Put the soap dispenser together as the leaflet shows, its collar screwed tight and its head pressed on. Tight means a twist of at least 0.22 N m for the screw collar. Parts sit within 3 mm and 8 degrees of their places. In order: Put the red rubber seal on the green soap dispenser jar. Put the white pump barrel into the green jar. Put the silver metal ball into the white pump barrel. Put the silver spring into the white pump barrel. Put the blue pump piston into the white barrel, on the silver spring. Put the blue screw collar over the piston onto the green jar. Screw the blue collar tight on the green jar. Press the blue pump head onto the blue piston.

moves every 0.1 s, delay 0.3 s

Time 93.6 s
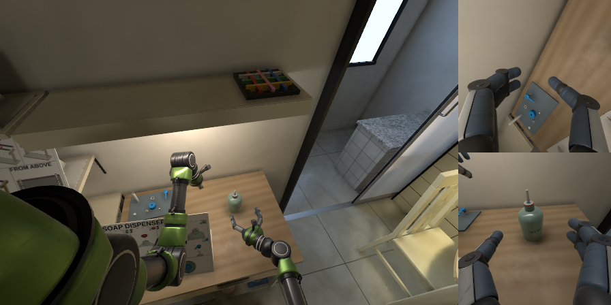C545 R524708355477530593597497525105t500438646i512561647m488561647e564661227 L464687395488579561550557435044t500531646i512470647m488470647e462657290

hold
hold
hold
hold
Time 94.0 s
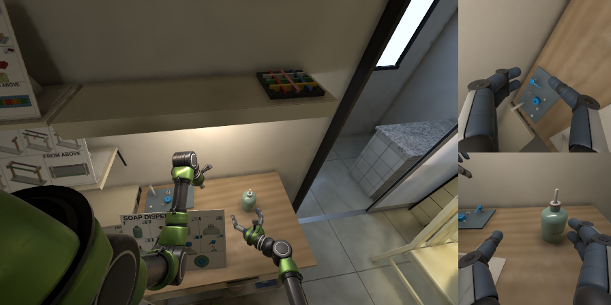C545 R524708356477530593597498525105t500438646i512561647m488561647e561661228 L464687396488579561550558435044t500531646i512470647m488470647e459657290

hold
hold
hold
hold
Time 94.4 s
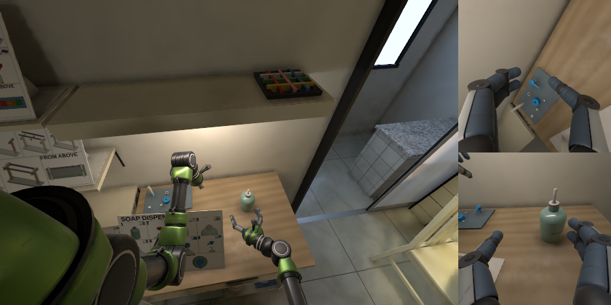C545 R523708355476530592597498525105t500438646i512561647m488561647e561661227 L463687395488579560550557435044t500531646i512470647m488470647e459657289

hold
hold
hold
hold
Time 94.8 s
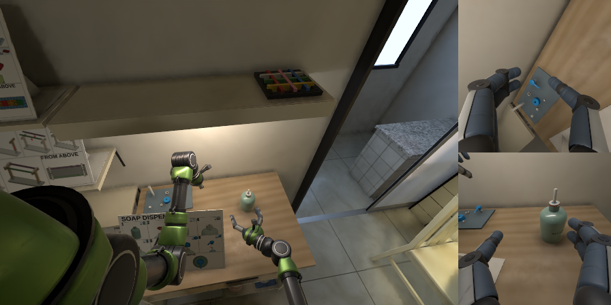C545 R523708355476530592597498525105t500438646i512561647m488561647e560661227 L463687395488579560550558435044t500531646i512470647m488470647e458657289

R502500501500501500500 L489506503499506502500
R505502503 L479514508498512505500
R507502504501502501500 L468520510497518507500
R508502504501502501500 L464522510496521507500
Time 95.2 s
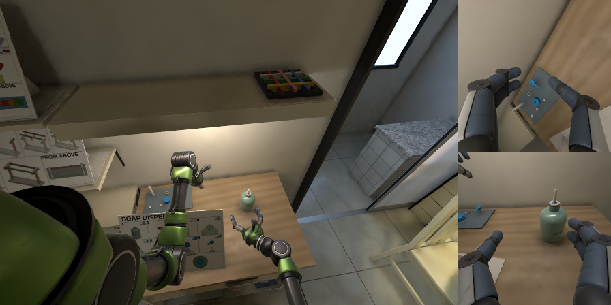C545 R523708356477530593597498525105t500438646i512561647m488561647e561661228 L462688396488579560549558435044t500531646i512470647m488470647e459657290

R508502504501503501500 L463523507495523507500
R508501504500503501500 L465521505495523507500
R508502503500503501500 L467521502495524507500
R508502503 L470519501495524507500
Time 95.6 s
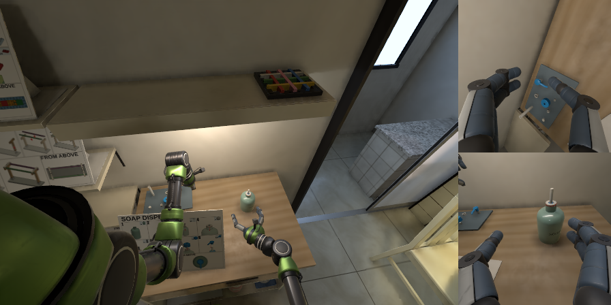C545 R525709357478529593597499523105t500438646i512561647m488561647e561661228 L452694399495580559530558424044t500531646i512470647m488470647e455655294

R508502503501502501500 L472518499495524507500
R508502504501502501500 L473517498495524507500
R507503505500503501500 L475516496495524507500
R506503506 L477515495494524507500
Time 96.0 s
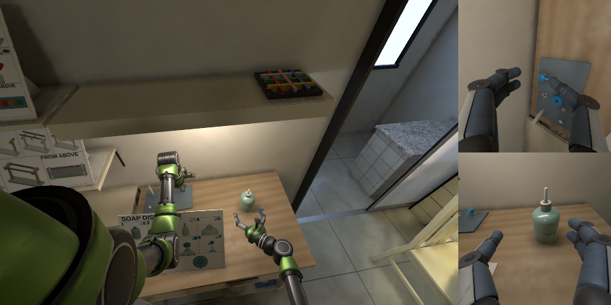C545 R527710358480529594598500521105t500438646i512561647m488561647e561661229 L443700400503583555508555417044t500531646i512470647m488470647e453654298

R504503507 L479514494494524507500
R503503507500502500500 L479513493494524507500
R503504507499502500500 L480513493494524507500
R503503507 L481512492493524508500
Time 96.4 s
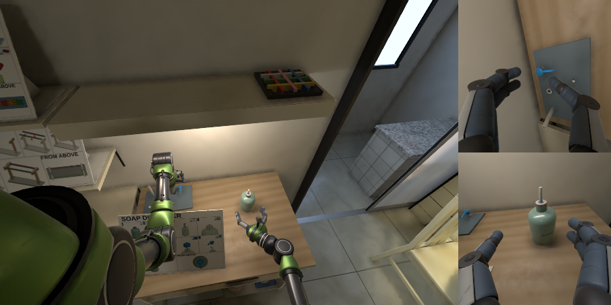C545 R529711361483529594598501518105t500438646i512561647m488561647e561661232 L435707399512587548479549415044t500531646i512470647m488470647e449651302

R503503507499501500500 L482512492493523508500
R503504506499501500500 L483511492493523508500
R503504506499502499500 L484510493493523508500
R503504507 L485509493492523508500
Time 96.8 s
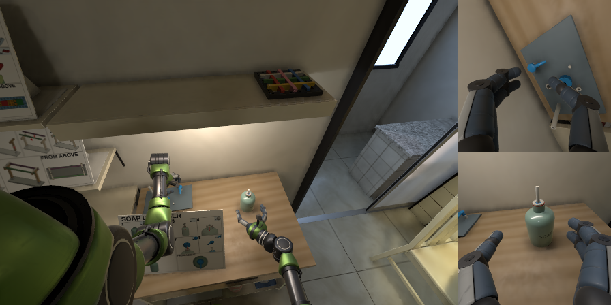C545 R530712363484530594599501516105t500438646i512561647m488561647e561660234 L429711396516591537454540421044t500531646i512470647m488470647e448650305

R502503506 L485509493492523509500
R501502506 L485508493492523509500
R501502505 L485508494492523509500
R501502504 L486507494492523509500
